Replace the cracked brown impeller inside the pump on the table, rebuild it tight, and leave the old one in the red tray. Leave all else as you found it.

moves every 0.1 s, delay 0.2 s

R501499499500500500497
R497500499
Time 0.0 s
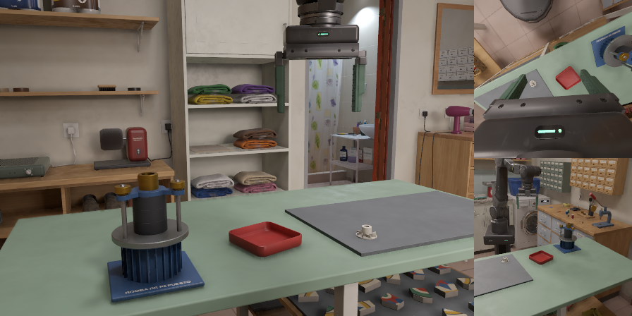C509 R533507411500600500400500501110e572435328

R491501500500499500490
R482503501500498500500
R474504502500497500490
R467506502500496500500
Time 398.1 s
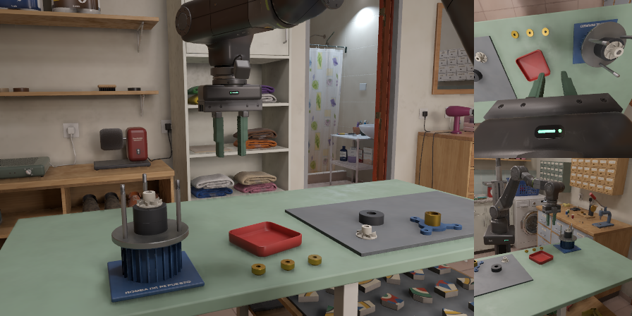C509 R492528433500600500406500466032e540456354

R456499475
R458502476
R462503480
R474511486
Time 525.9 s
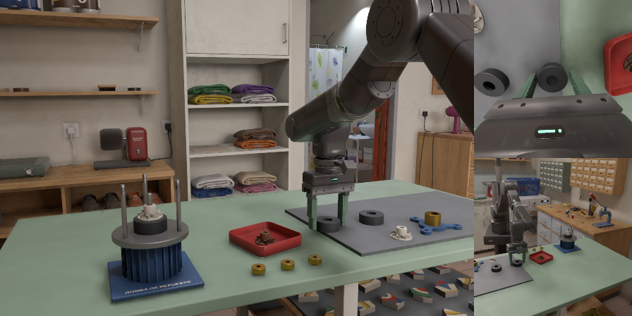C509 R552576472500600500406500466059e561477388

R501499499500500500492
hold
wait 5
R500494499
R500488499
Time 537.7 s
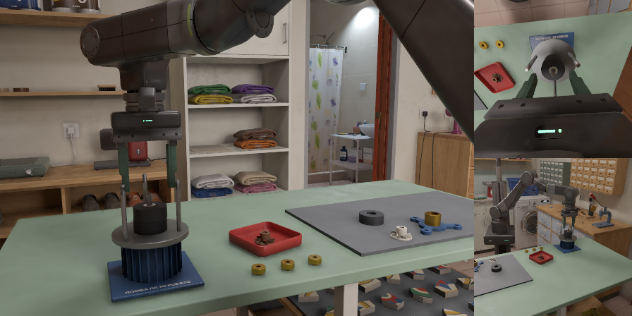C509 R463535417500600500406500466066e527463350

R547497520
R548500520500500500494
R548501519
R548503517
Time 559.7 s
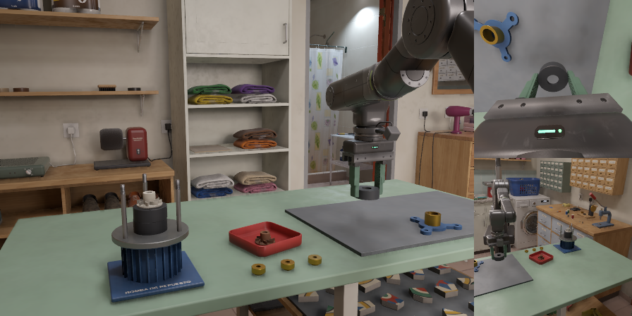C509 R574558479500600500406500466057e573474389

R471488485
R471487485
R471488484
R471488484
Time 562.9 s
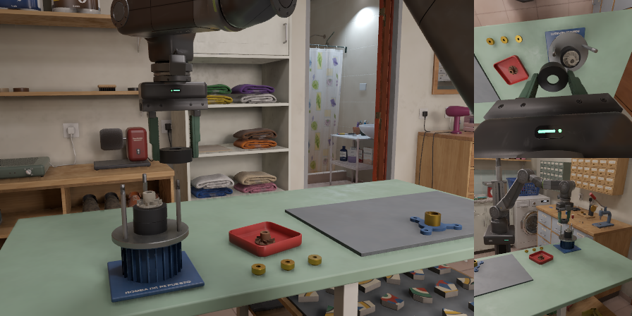C509 R470527421500600500406500466057e530461351

R485515489
R494524494
R499523498
R500518499
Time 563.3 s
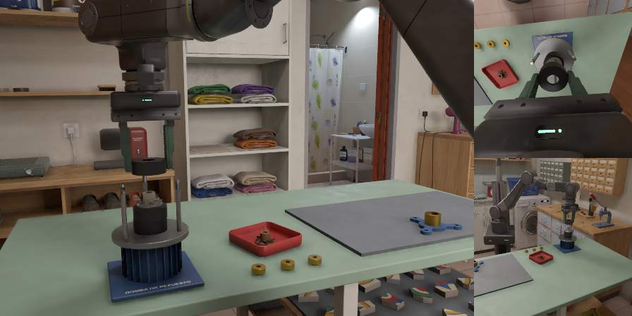C509 R462534417500600500406500466057e525464350

R501513499
R501508499
R501503499
hold
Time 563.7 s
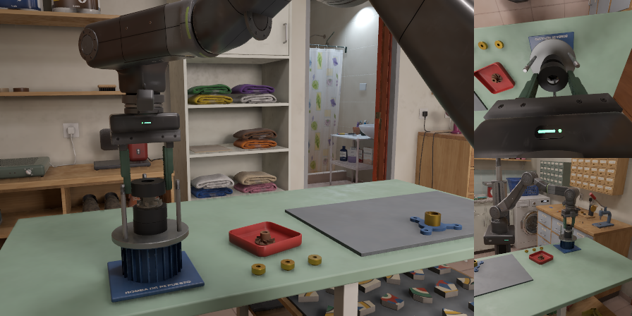C509 R462541417500600500406500466057e525465350

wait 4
R502498499
hold
R502499499
hold
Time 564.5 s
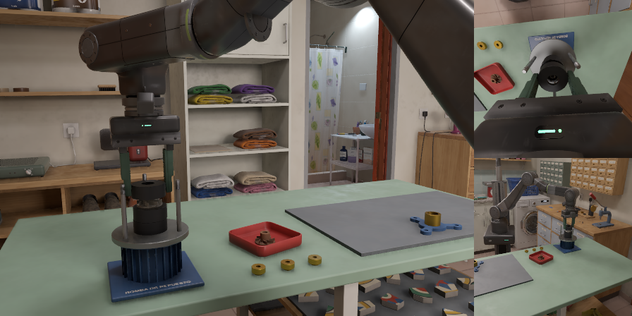C509 R462541417500600500406500466057e525465350

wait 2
R501500499
R501501499
hold
R501500500
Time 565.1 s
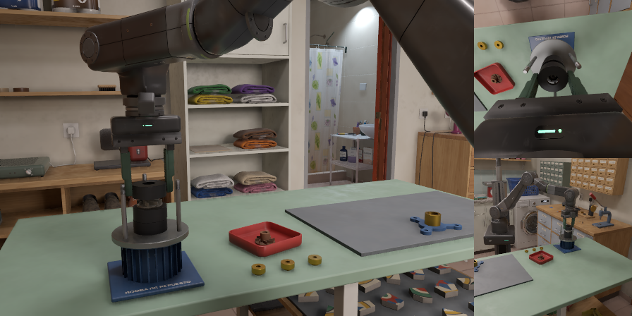C509 R462541417500600500406500466057e525465350

R501501499
R501502499
R501502499
R501502499
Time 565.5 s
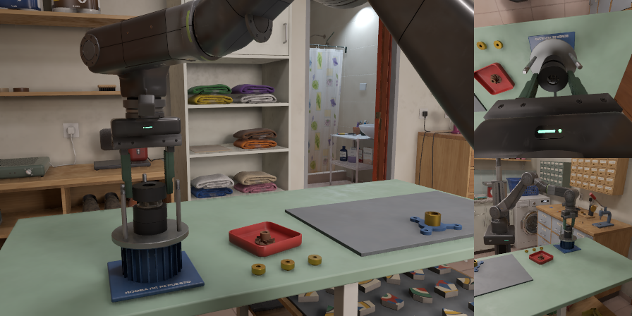C509 R462542417500600500406500466057e525465351

R501502499
R501502499
R501502499
R501501499
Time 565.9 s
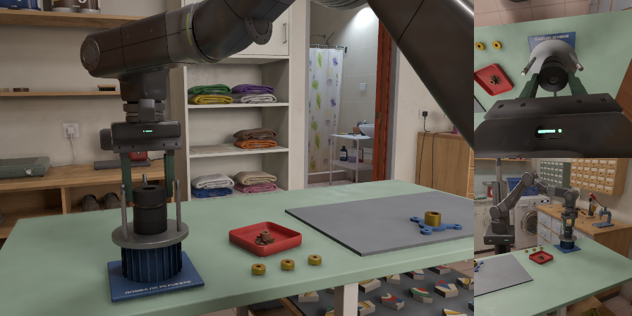C509 R462544417500600500406500466057e524466351

R501501499
R501502499
R501502499
R501502499
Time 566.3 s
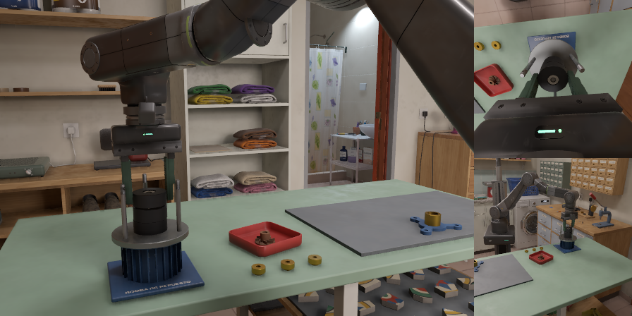C509 R462545417500600500406500466057e524466351

R501502499
R501499499
hold
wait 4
R501499499500500500514
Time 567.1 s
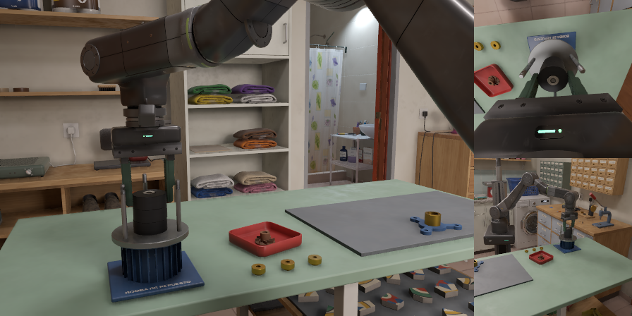C509 R462546417500600500406500466057e524466351

R501499499500500500509
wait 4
R501498499
R501493499
R501485499
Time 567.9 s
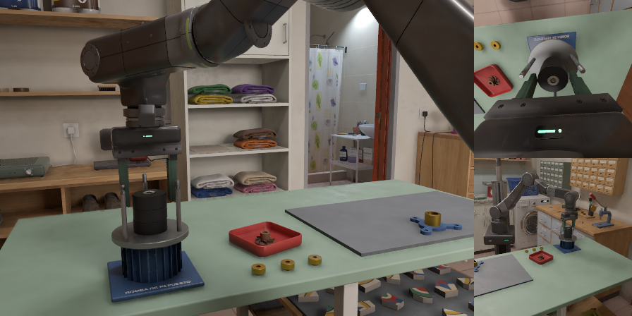C509 R462546417500600500406500466066e524466351

R500474499
R502467500
R513468505
R527474511
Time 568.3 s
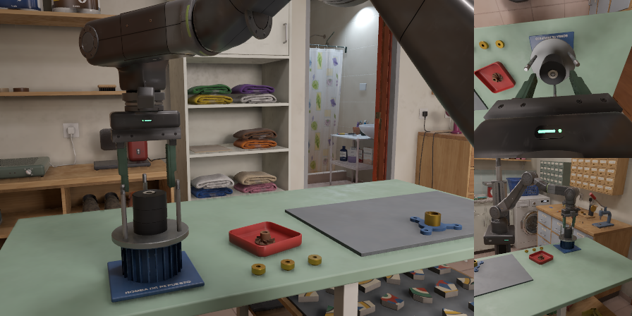C509 R462535417500600500406500466066e525464350

R538485515
R545498516
R548503517
R549502518500500500503
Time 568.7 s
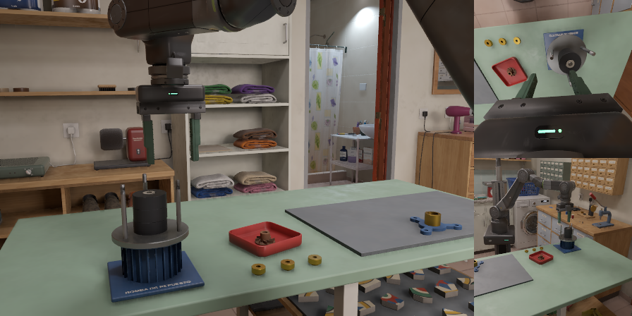C509 R475529423500600500406500466066e532460351

R549502519
R549502519500500500495
R549503519
R549505518
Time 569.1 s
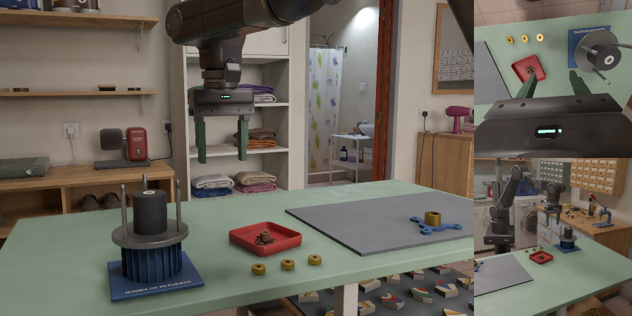C509 R499531433500600500406500466069e545454354

R549506516
R548505515501500500496
R548505514
R548507514500500500497
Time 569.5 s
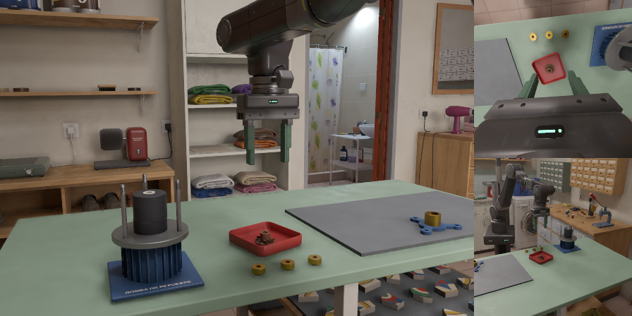C509 R520533441499600500406499466057e554452357

R548508514
R549508514
R549507513
R548507513500500499495
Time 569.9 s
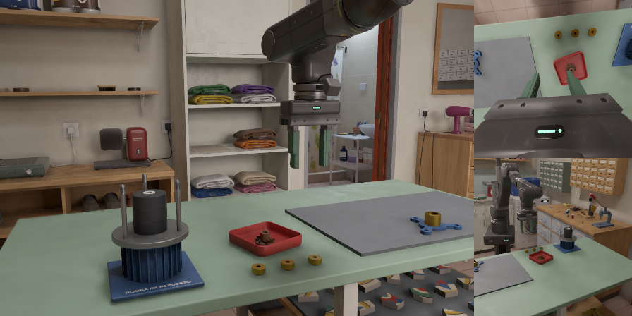C509 R539537447499600500406499466054e561451360

R548507513
R548507514
R548507515
R548507515501500500497
